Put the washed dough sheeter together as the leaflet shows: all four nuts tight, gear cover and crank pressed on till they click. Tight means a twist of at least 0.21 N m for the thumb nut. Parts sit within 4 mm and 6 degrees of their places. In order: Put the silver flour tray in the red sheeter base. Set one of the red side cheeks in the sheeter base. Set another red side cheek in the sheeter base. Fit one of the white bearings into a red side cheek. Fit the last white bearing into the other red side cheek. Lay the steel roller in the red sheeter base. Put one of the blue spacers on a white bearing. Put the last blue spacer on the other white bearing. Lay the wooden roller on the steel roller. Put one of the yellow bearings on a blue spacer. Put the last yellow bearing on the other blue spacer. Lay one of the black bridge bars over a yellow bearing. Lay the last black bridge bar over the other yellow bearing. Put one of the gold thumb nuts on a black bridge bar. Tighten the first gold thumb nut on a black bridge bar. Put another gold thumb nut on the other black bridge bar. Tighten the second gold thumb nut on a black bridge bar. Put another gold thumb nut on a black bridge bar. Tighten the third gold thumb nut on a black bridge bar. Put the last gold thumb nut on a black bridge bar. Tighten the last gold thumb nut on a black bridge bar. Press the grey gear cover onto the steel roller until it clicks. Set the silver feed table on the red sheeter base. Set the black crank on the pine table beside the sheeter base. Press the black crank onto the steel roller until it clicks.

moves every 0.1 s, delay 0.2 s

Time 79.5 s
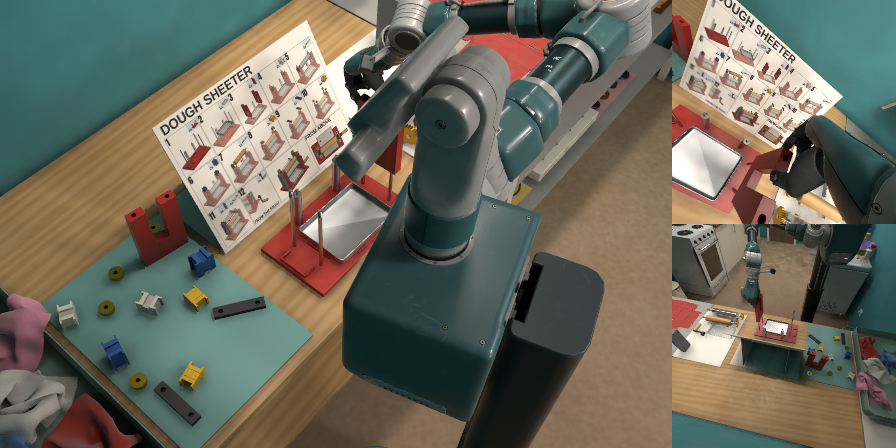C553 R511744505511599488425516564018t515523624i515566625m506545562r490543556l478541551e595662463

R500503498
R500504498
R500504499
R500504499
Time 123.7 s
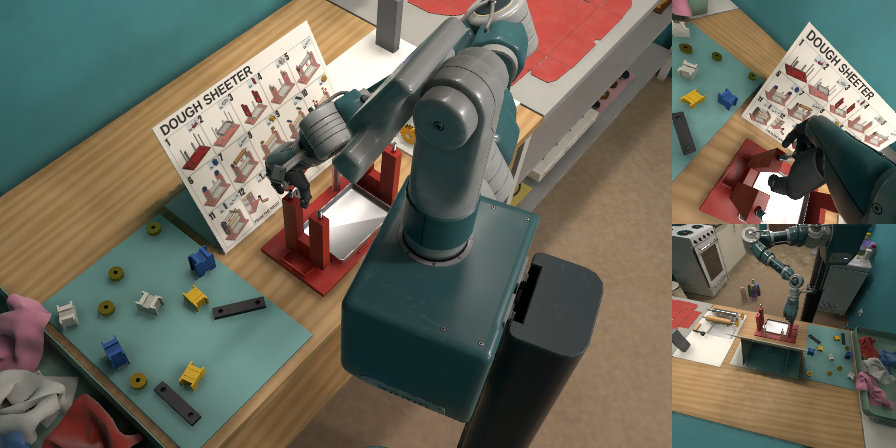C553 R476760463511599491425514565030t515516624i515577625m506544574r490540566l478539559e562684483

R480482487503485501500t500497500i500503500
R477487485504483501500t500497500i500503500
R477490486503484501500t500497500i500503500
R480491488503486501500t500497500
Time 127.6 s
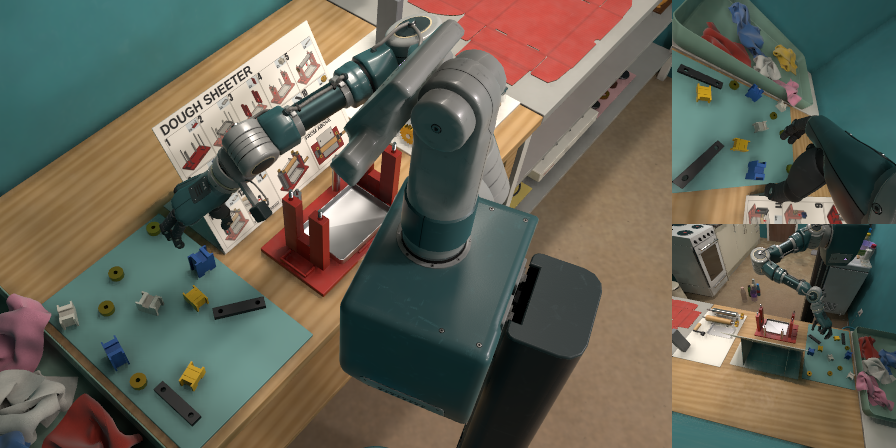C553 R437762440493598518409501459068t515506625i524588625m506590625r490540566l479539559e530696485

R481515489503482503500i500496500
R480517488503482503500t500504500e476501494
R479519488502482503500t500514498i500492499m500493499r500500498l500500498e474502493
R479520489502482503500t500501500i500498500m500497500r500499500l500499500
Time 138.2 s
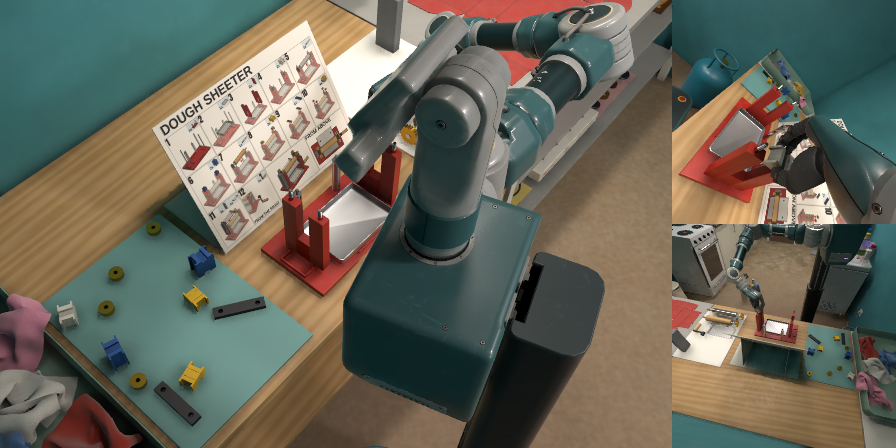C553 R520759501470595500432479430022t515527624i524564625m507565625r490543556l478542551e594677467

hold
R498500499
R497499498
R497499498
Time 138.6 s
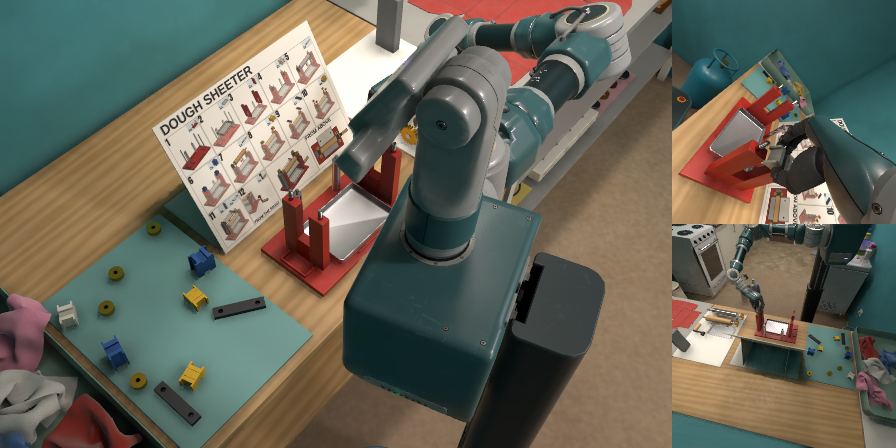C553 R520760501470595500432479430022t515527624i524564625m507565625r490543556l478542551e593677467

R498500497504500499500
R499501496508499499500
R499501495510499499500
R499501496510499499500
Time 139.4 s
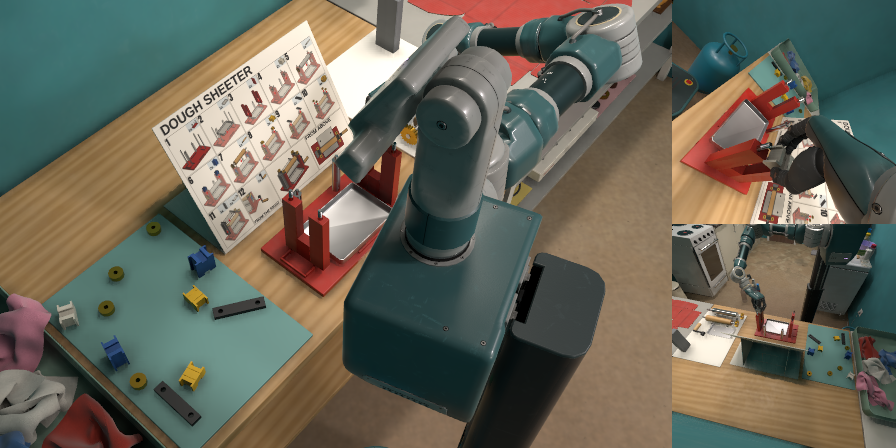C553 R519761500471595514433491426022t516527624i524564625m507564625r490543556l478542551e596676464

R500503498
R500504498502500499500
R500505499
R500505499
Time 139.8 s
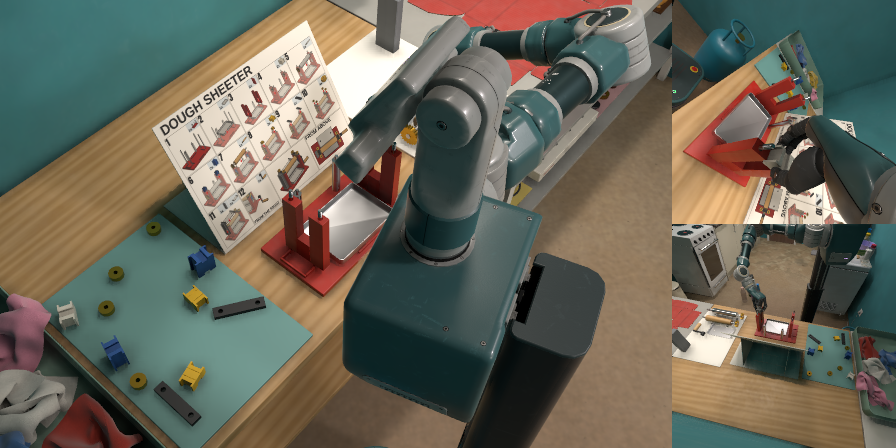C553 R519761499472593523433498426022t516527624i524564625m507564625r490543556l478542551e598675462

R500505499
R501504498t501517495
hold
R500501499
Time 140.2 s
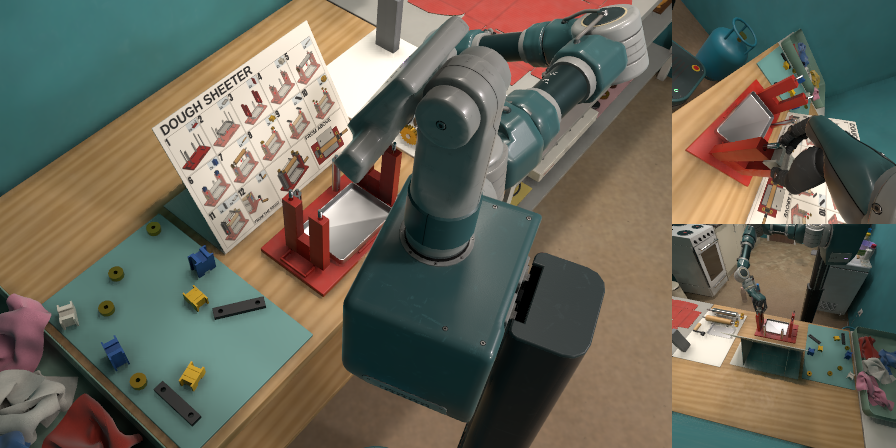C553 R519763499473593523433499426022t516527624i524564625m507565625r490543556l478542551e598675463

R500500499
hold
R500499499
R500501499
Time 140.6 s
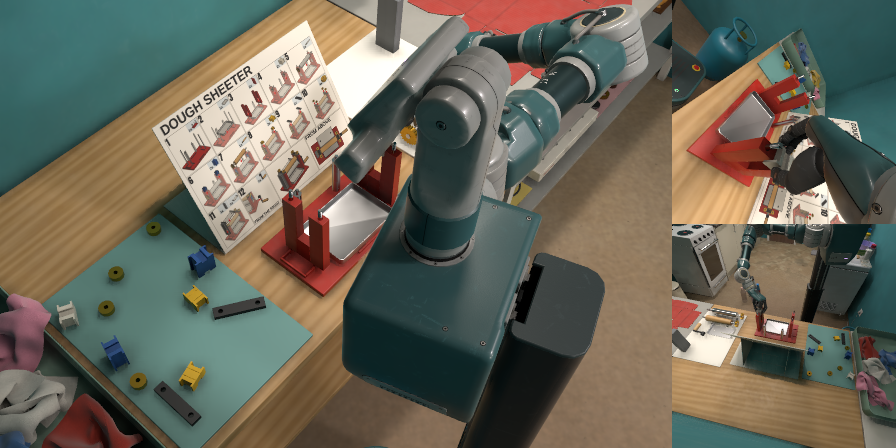C553 R519764499473593523433499426022t516527624i524564625m507565625r490543556l478542551e597675463

R500503499
R500505499
R500506499
R499506499
R499506499
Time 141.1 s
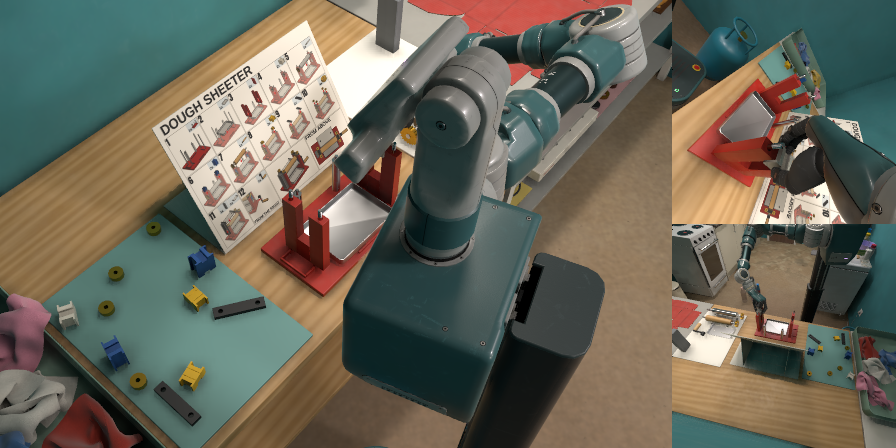C553 R519765499473593523433499426022t515527624i524564625m507565625r490543556l478542551e597676464

R499506499
R499506499
R499506498
R500506498
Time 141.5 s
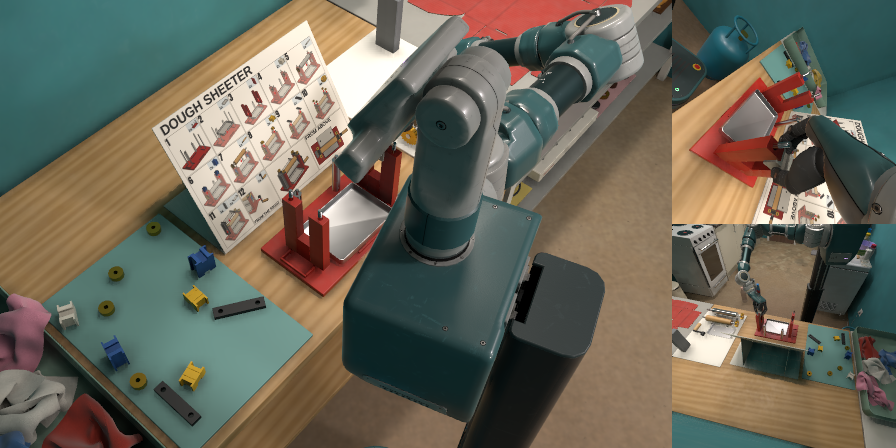C553 R519768499473593523433499426022t515527624i524564625m507565625r490543556l478542551e596676464

R500505499
R500505499
R500505499
R500506499
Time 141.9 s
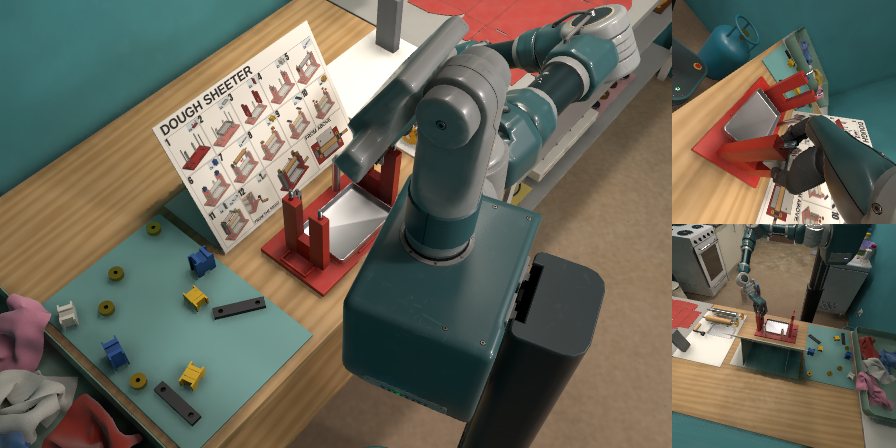C553 R519771499473593523433499426022t515527624i524564625m507565625r490543556l478542551e595677465

R500506499
R499505499
R499504499
R500505499
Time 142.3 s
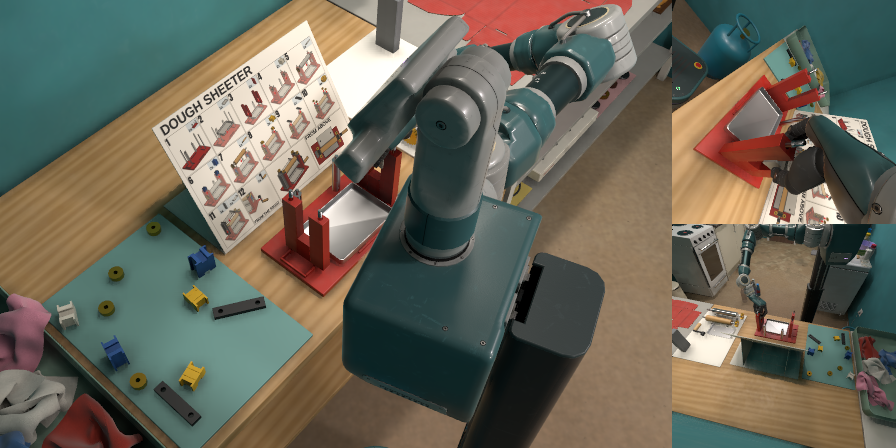C553 R519774499473593523433499426022t515527624i524564625m507565625r490543556l478542551e594678466

R500504500
R500499499
hold
hold
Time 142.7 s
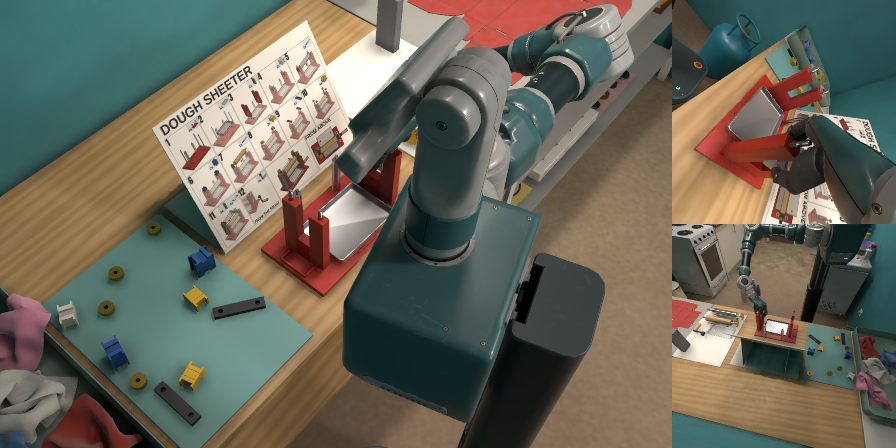C553 R519775499472593523433499426022t515527624i524564625m507565625r490543555l478542551e593678467

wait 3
Rt501516496
Rt500508499i499496499m500496499
Rt500499500i500501500m500501500
hold
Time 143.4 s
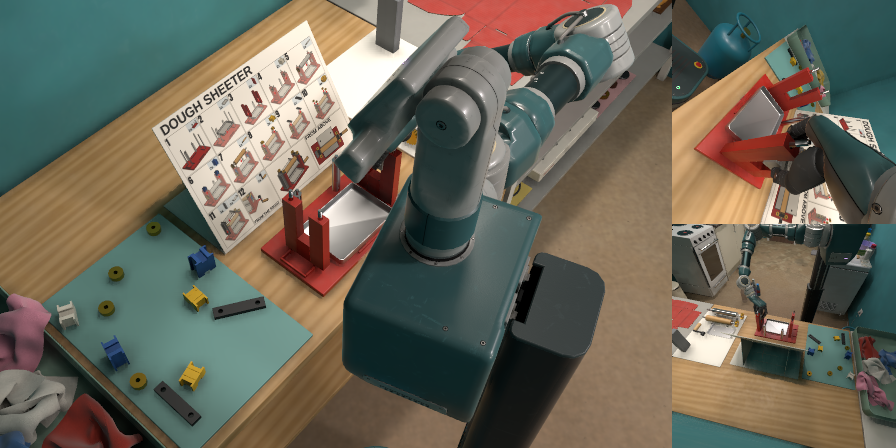C553 R519775499473593523433499426022t515527624i524564625m507565625r490543555l478542551e593678467

Rt500499500i500502500m500502500
Rt500499500i500502500m500502500
Rt500497500i500503500m500503500
Rt500493500i500509500m500508500r500499502l500499501
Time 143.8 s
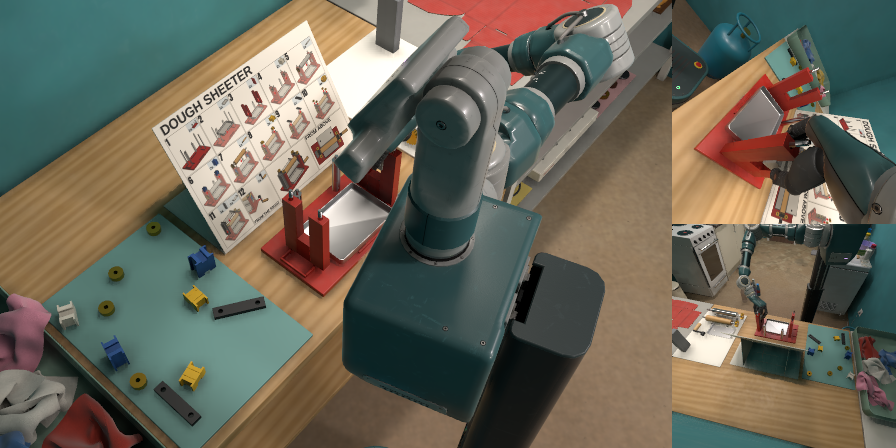C553 R519775499473593523433499426026t515525625i524566626m507566625r490543555l478542551e593678467

Rt500495500r500498506l500498505
Rr500499504l500499504
Rt500499500i499502500r500498507l500500504
Rr500499506l501499504
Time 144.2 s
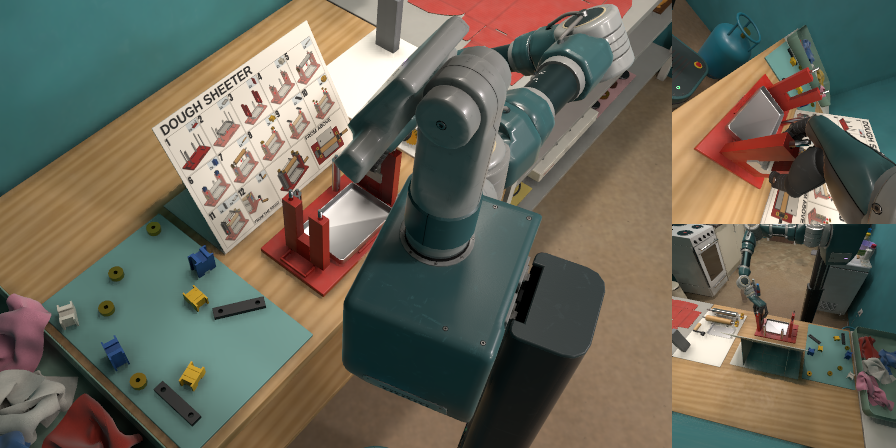C553 R519775499473593523433499426037t515520625i524572626m507572625r490542557l478541551e593678467

Rr500499507l501499504
Rr500500505
Rr500500504
Rl500500501
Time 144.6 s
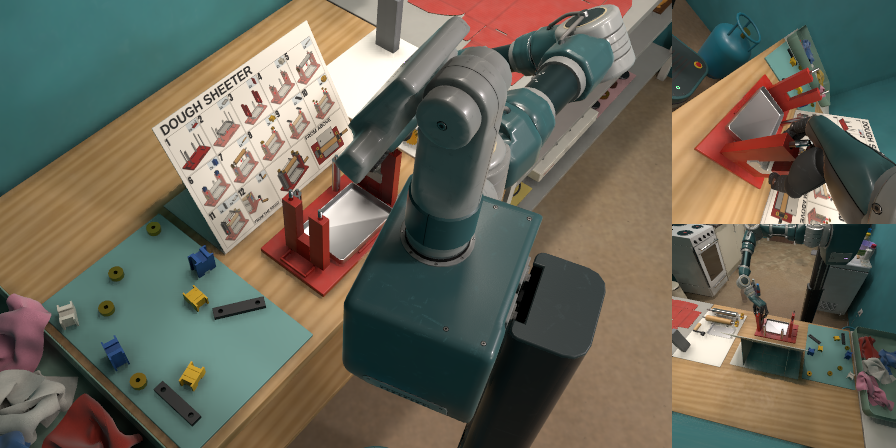C553 R519775499473593523433499426042t515518625i524575626m507575625r490540564l478539557e594678467

hold
hold
R498493499r499501501
R499485499
R500474499r500500499
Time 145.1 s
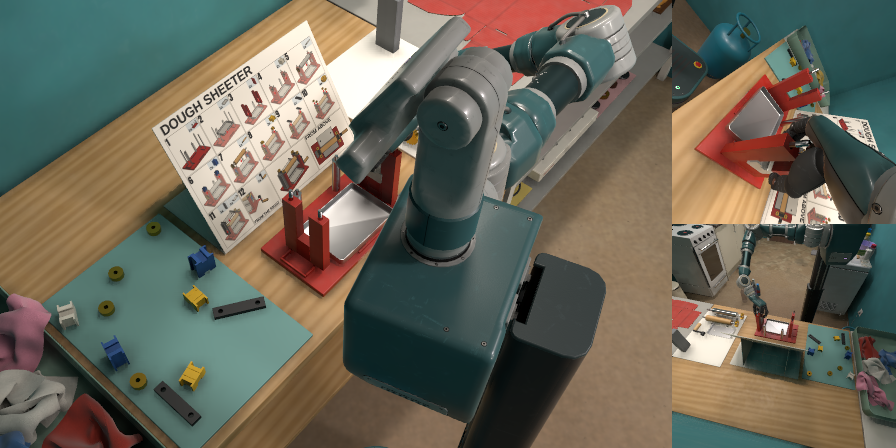C553 R520775499472593523433499426042t515518625i523575626m507575625r490540567l479539560e594678466

R501466498r500500498
R500459498
R498456497
R491461494
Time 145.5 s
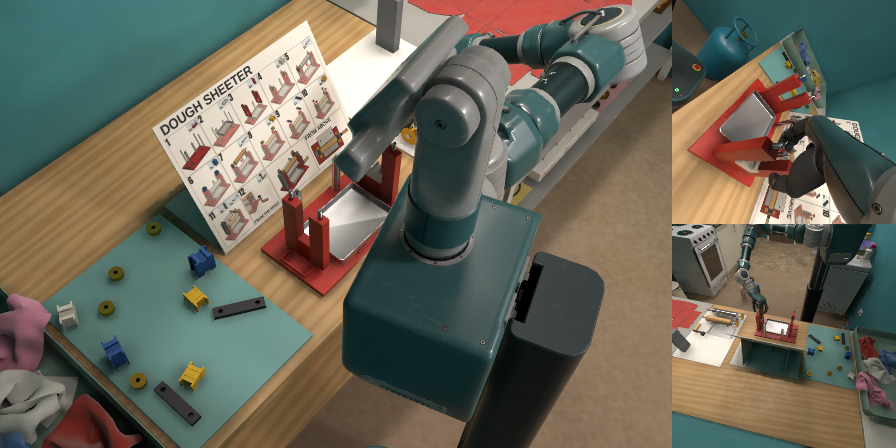C553 R519764499473593523433499426042t515518625i523575626m507575625r490540567l479539560e597676463

R483470488499501500500
R471483481499502500500
R463493475499503501500
R459498472499504501500
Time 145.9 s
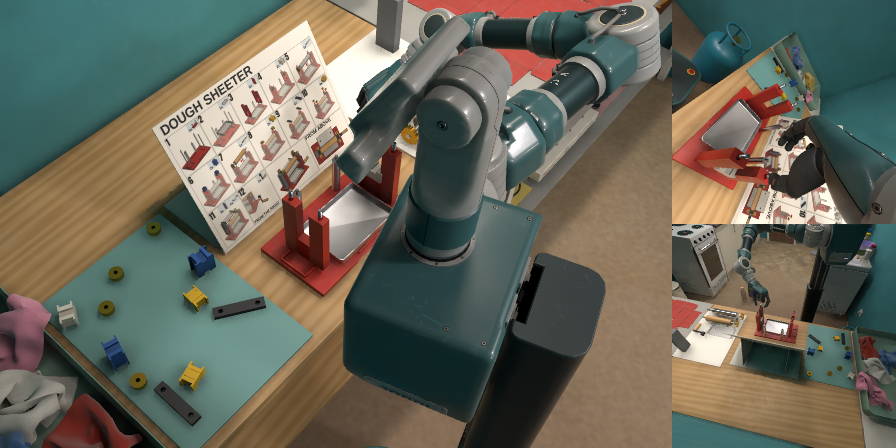C553 R515749496473593523432499426042t515518625i523575626m507575625r490540567l479539560e601672460

R459499472499504501500
R459499472499504501500
R459499473500503501500
R460500473500503500500
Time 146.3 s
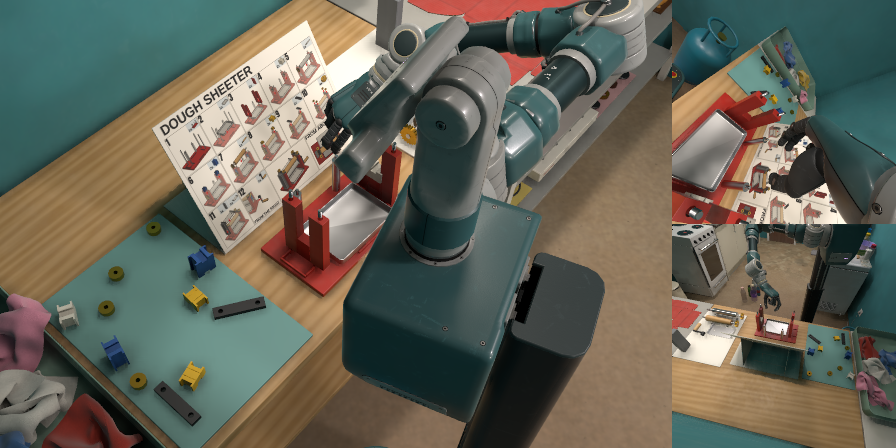C553 R499748485474594523429497430042t515518625i523575626m507575625r490540567l479539560e596670464

R460500473499503500500
R460501472499504501500
R460501471499504501500
R461500470499504501500
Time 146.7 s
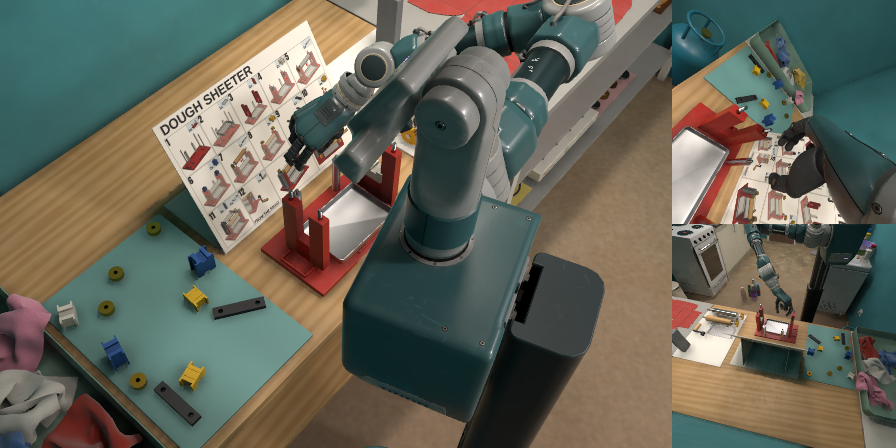C553 R484749475475594523426497433042t515518625i523575626m507575625r490540567l479539560e587671471

R460499470499503501500
R459499471500504501500
R459500472500504501500
R460500473499504501500
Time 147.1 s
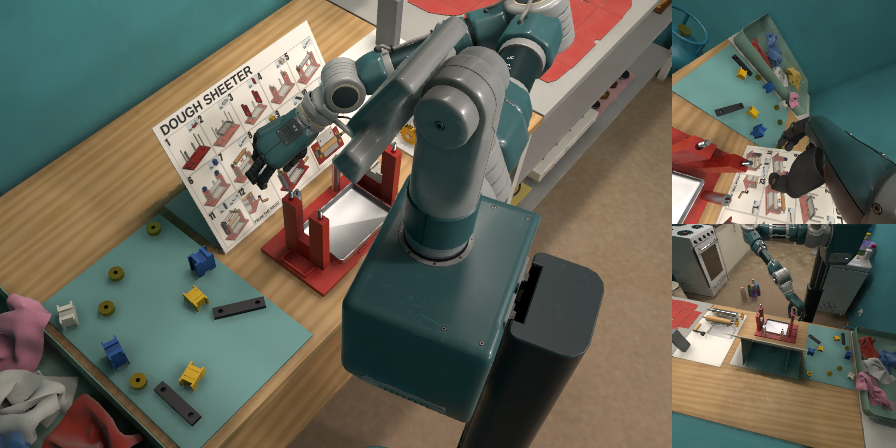C553 R468749463475594524423495437042t515518625i523575626m507575625r490540567l479539560e574676479

R462500473499503501500
R462500472499503500500
R461502472500504500500e454516507
R460505475500504501500
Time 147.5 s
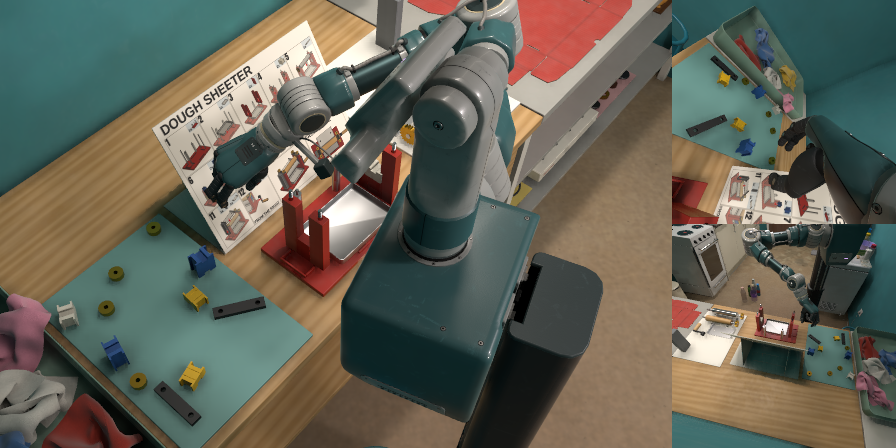C553 R452749453475594524420494441042t515518625i523575626m507575625r490540567l479539560e558683485

R460508479500504502500
R459512481499504502500
R458513482499505502500
R458513481500504502500
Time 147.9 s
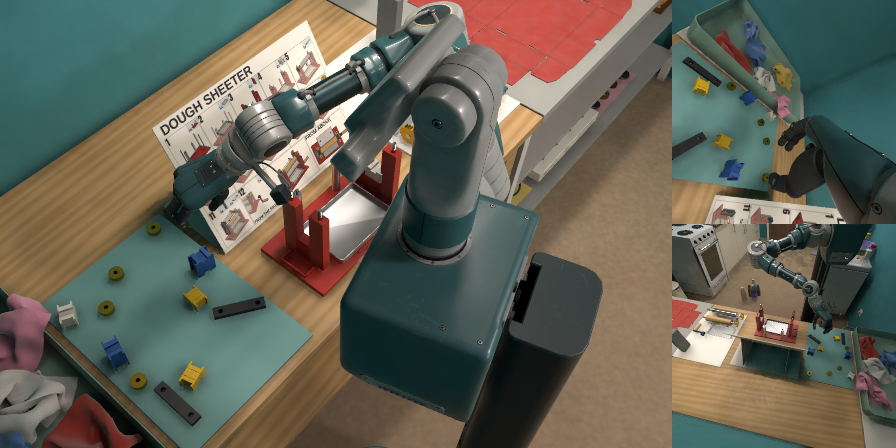C553 R437751444476594524417493445042t515518625i523575626m507575625r490540567l479539560e538691486

R458513481500504501500
R458514482500504501500e458517487
R458515484500504502500e459516484
R458516484500504502500
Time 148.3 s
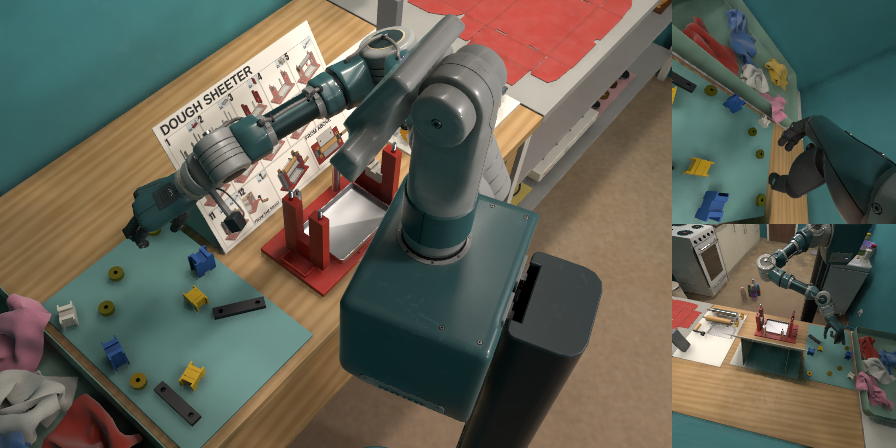C553 R418758436476594525413491451042t515518625i523575626m507575625r490540567l479539560e520700482

R459516483499504502500
R460517482499504502500
R460517483500505502500
R459516483500505502500
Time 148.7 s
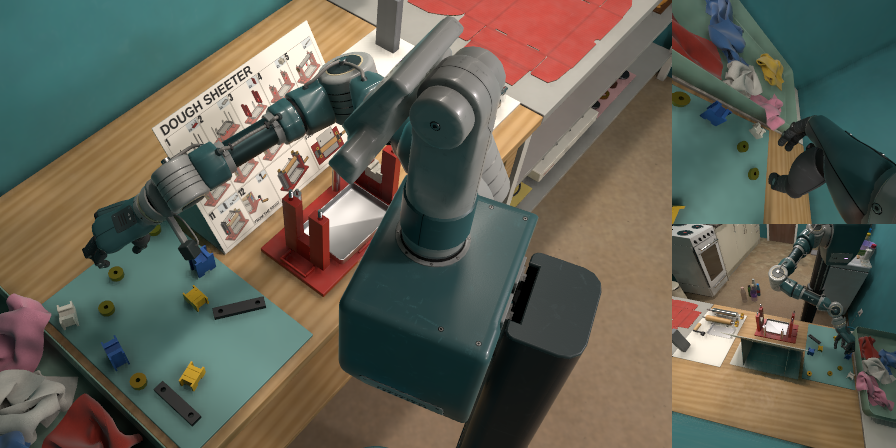C553 R403763431476594525411489455042t515518625i523575626m507575625r490540567l479539560e504707474

R459516484500504502500
R463521487500503502500
R468527491500502501500
R476531496
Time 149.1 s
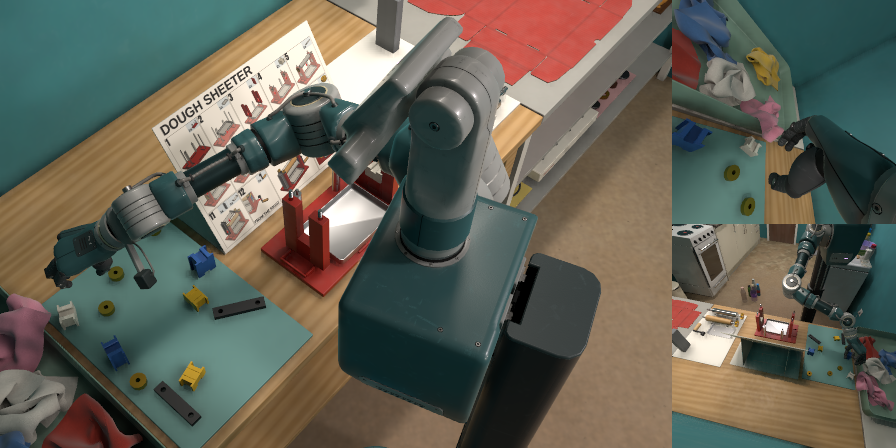C553 R386770424476594526409488461042t515518625i523575626m507575625r490540567l479539560e490713462

R482530498e484508476
R488526499e488507481
R491519499e491506485
R496511499e495504491
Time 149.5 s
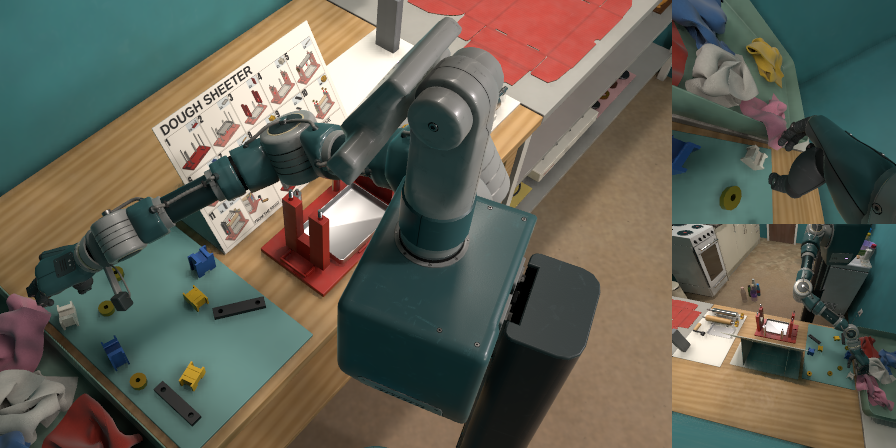C553 R375783421476594526408487463042t515518625i523575626m507575625r490540567l479539560e482717451

Re498501496
hold
hold
hold
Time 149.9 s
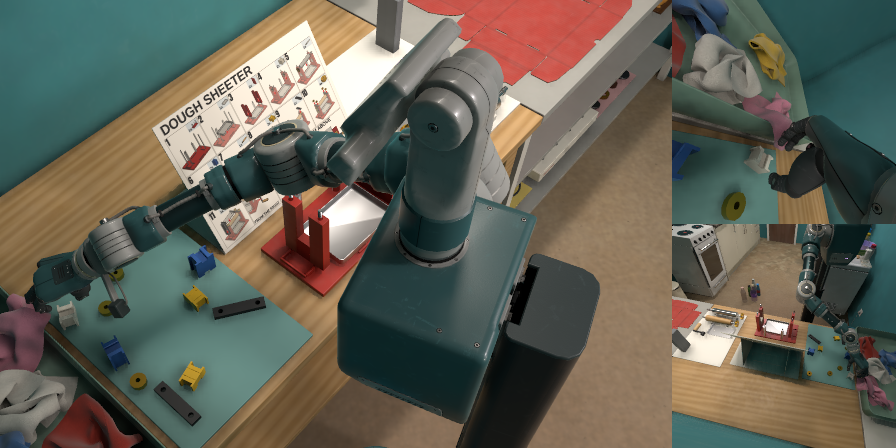C553 R373787421476593526408487463042t515518625i523575626m507575625r490540567l479539560e480719447

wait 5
R501500499
R501502498
R501504498i500499500
R501505497500501501500
R500505498t500501500
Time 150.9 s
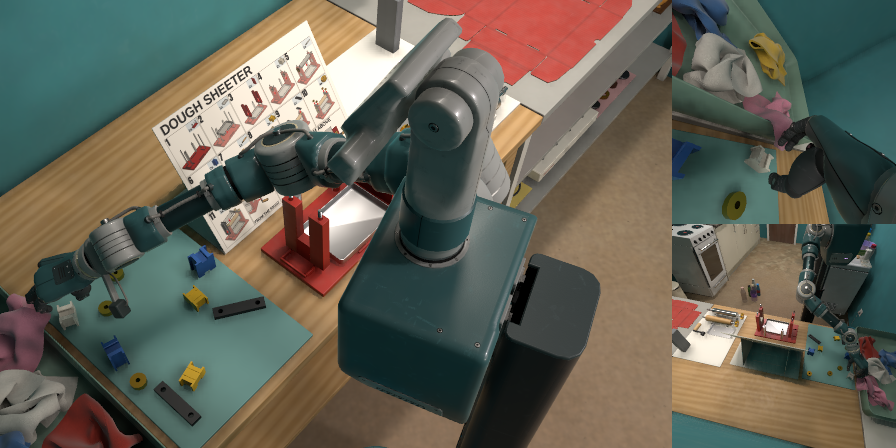C553 R373788421476593526408487463042t515518625i523575626m507575625r490540567l479539560e480719447

R500506498
R500506498
R500507497
R500506498
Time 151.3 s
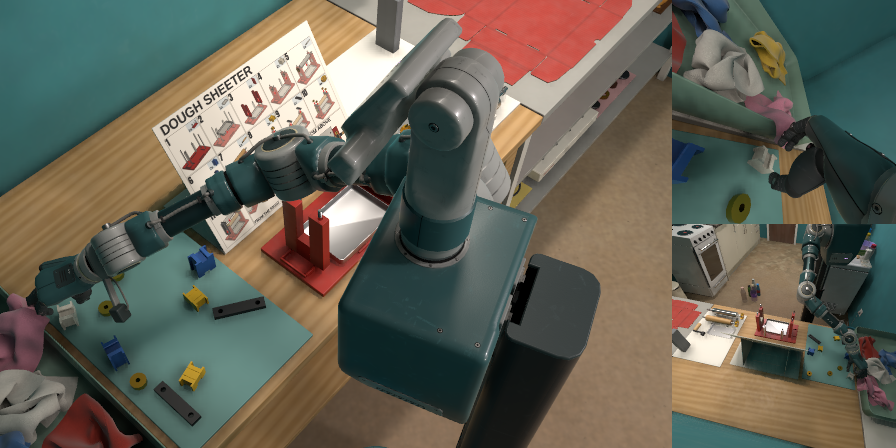C553 R373790421475593526408486463041t515519625i523575626m507575625r490540567l479539560e480721445

R500506498
R500505498
R499506498
R499506499501501500500
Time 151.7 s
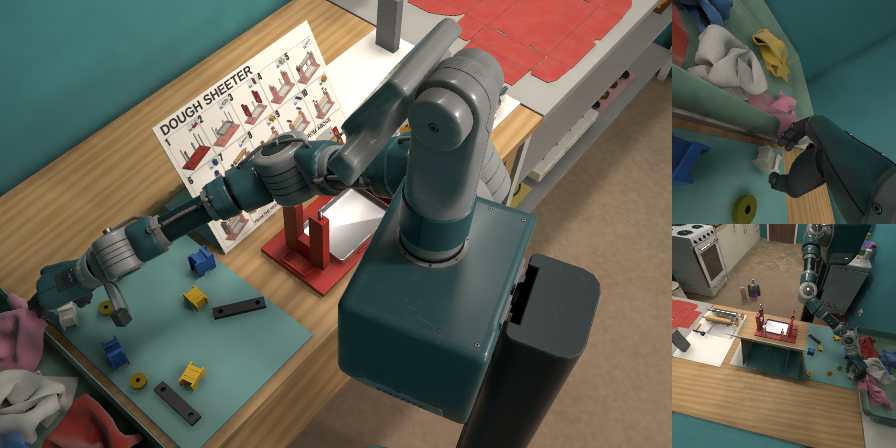C553 R372793421475593526408486463041t515519625i523575626m507575625r490540567l479539560e479722444

R500506498
R501505499
R501505499
R501505498
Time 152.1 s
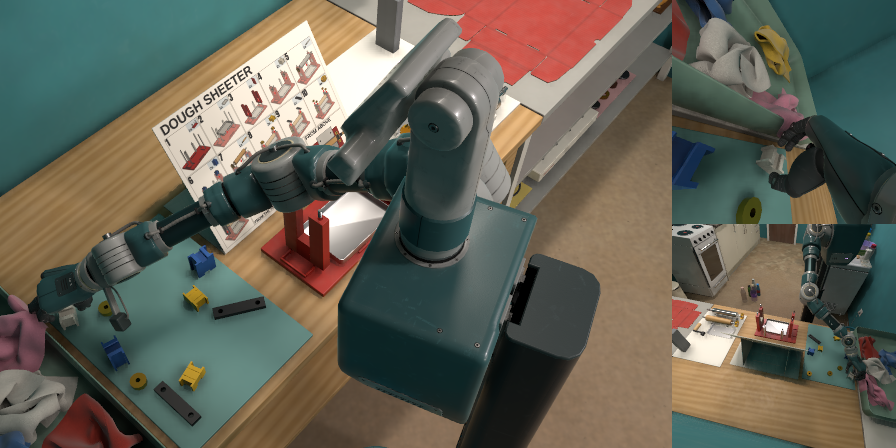C553 R372796421476593527408486464041t515519625i523575626m507575625r490540567l479539560e479723441

R500505497
R500505498
R500504498
R500505498
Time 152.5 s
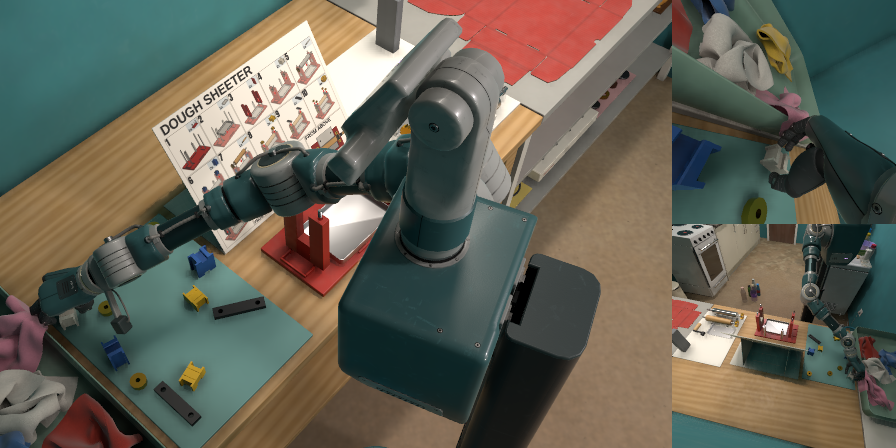C553 R372798421475593527408486464040t515519625i523574626m507575625r490540567l479539560e478724440

Ri501501500
hold
hold
Rm499499500
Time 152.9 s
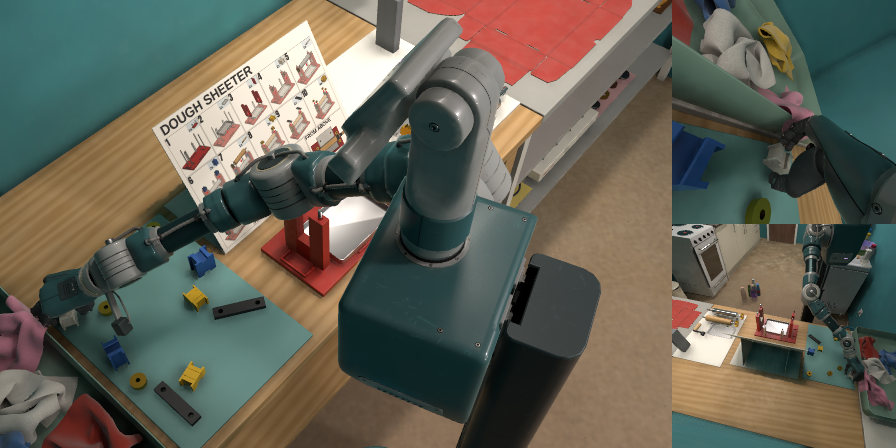C553 R371799421475593527408486464040t515519625i523574626m507575625r490540567l479539560e478724439

Rt500502500i501499500
Rt500506500i500495500m500495500
Ri500495500
Rt500505500i500494500m500495500
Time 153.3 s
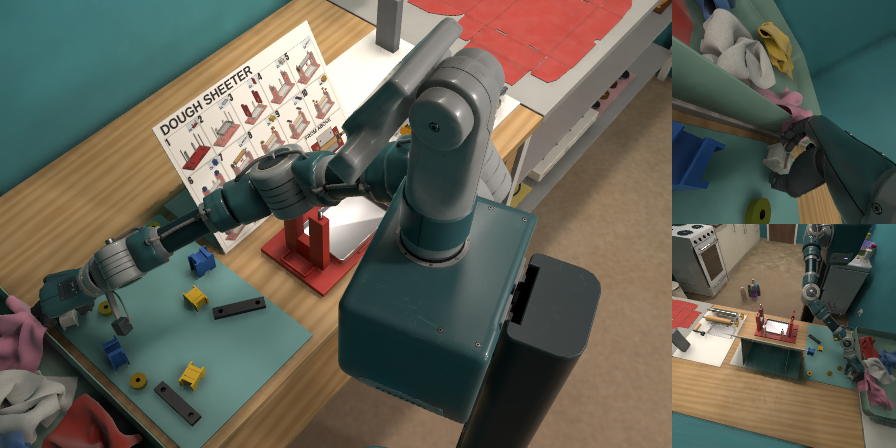C553 R371799421475593527408486464038t515520625i524573626m506574625r490540567l479539560e478724439

Rt500505500i500495500m500495500
Rt500505500i500494500m500495500
Rt500501500i500497500m500495500
Rt500506498i500496499m500497499r500500499
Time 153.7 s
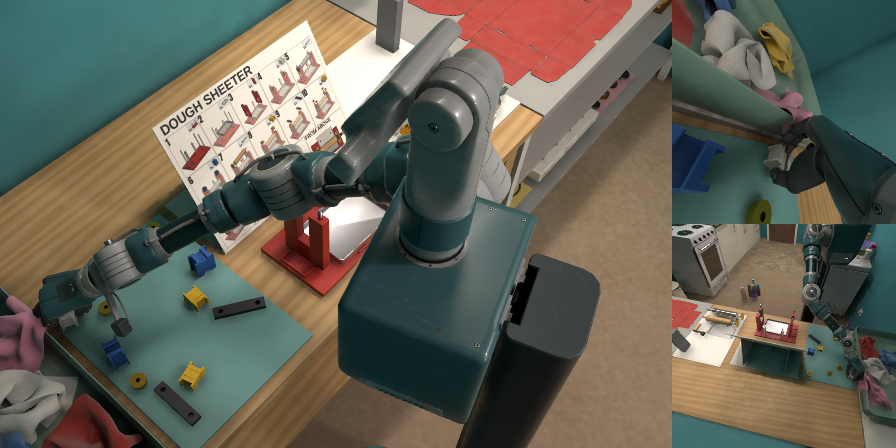C553 R371799420476593527408486464027t515526625i524567626m506568625r490540567l479539560e478724439

Rt501514497i499493498m500494498r500500497l500500497
Rt501521494i498490497m500491496l501500497
Rr500500497
Rr500500497l501501497
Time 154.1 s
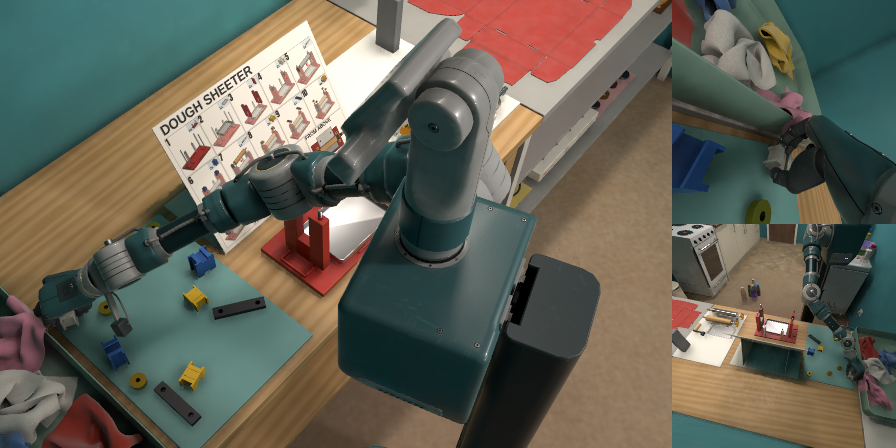C553 R371799420476593527408486464023t515527625i524565626m506566625r490540565l478539558e478724439

hold
R502495500r500500497l500500498
R505488501r500501497l500500498
R509478502
R515472504r500501497l500501498e512489528
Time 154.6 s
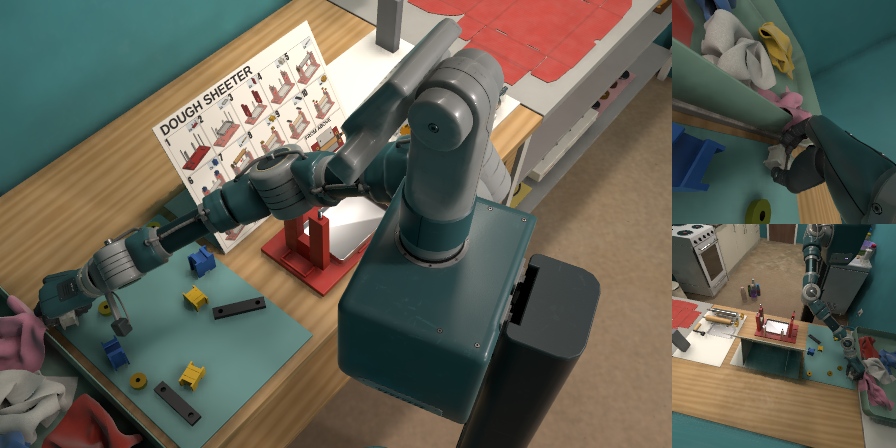C553 R372799421476593527408486464023t515527625i523565626m507566625r490540561l479540555e478724439

R523468505e519488533
R532468504
R539469503r500501499l500501499
R542471502
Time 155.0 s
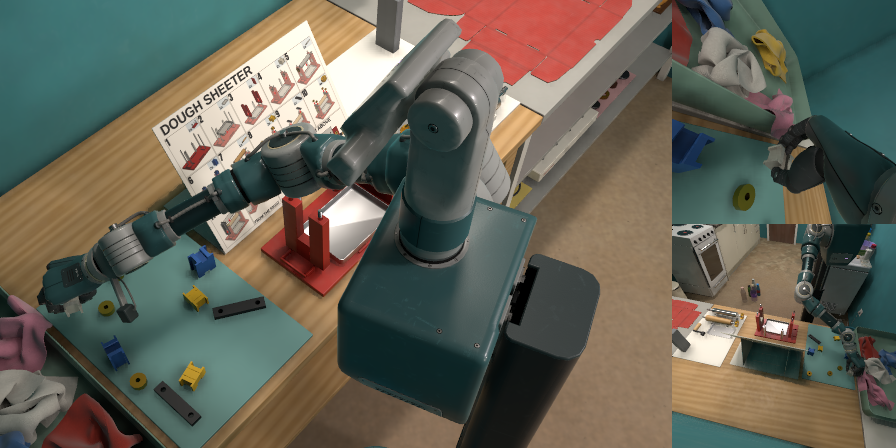C553 R377789423475593527408486464023t515527625i523565626m507566625r490541558l478541552e483721450

R542473503
R541474503r500501499
R540475506500498498500
R541476509500495497500
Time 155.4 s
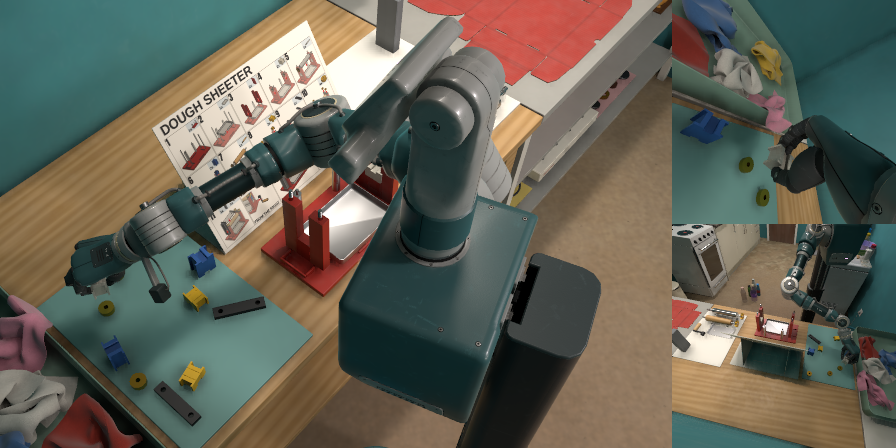C553 R393777425475593527408486464023t515527625i523565626m507566625r490542557l478542551e496719463

R542478513500493496500e532473528
R543481513499492496500
R543482513499492496500
R544482511500492495500
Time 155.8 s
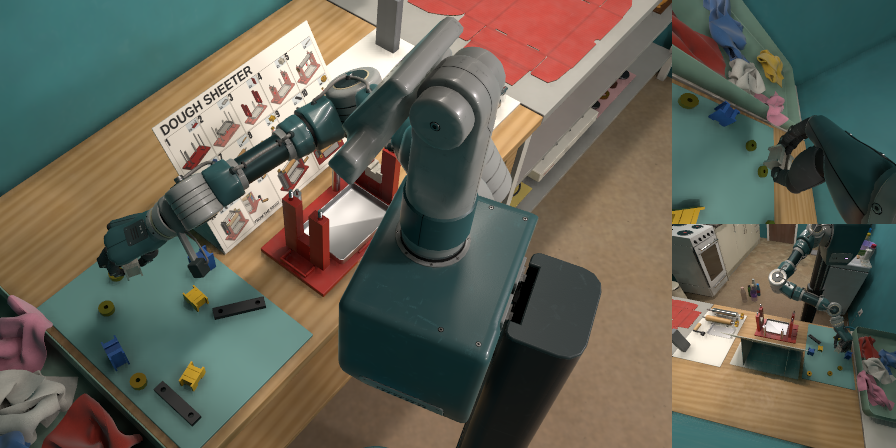C553 R409767429476593526410488459023t515527625i523565626m507566625r490542556l478542551e509712474

R543480511500492495500
R542480512500492495500
R543480513500491496500
R545480512500491496500
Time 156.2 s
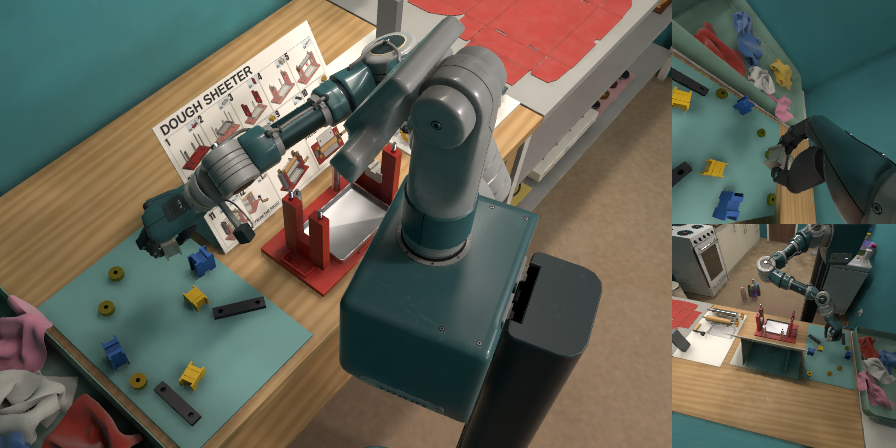C553 R426760434478595523414493449023t515527625i523565626m507566625r490542556l478542551e524701482

R546481513499492496500
R546482515499492496500
R545485516500492495500
R543488516500492495500
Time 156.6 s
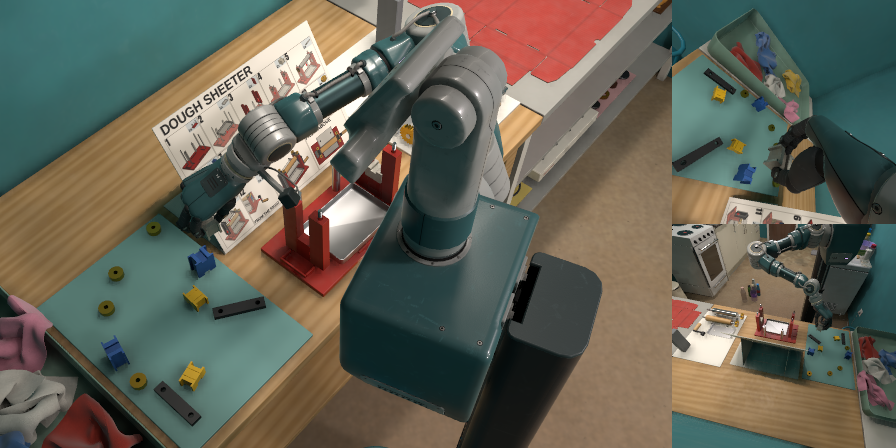C553 R444752440480596521420497440023t515527625i523565626m507566625r490542556l478542551e541690486

R543493516500492495500
R544496517500493495500
R546499517501493495500
R546501516501493496500
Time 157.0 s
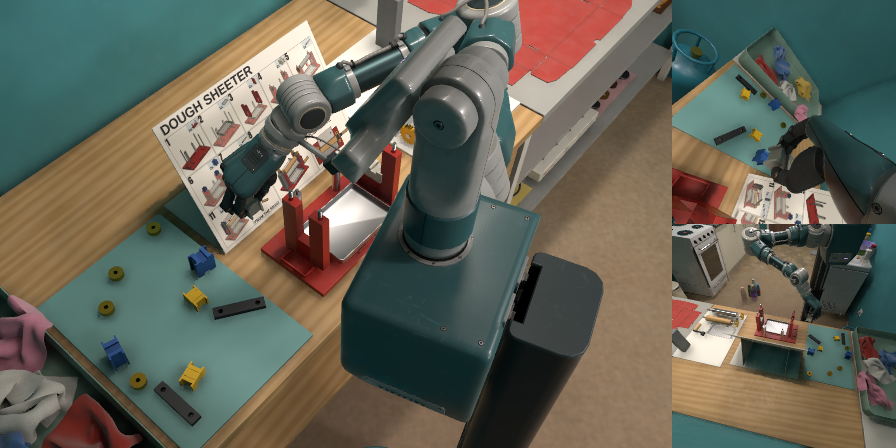C553 R462747447484597519427502431023t515527625i523565626m507566625r490542556l478542551e560682484

R537509514500494496500
R524520510
R511526507500499498500
R504524503
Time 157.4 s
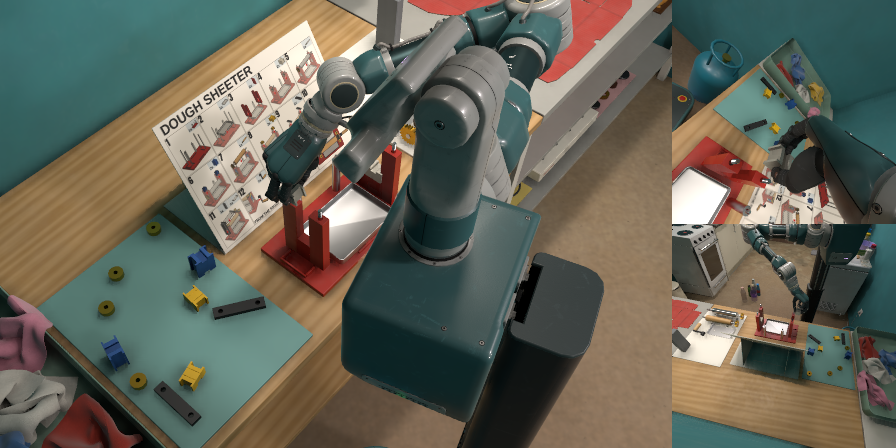C553 R480748454487597519434506425023t515528625i523565626m507566625r490542556l478542551e575675479

R500515501
R500506498
hold
hold
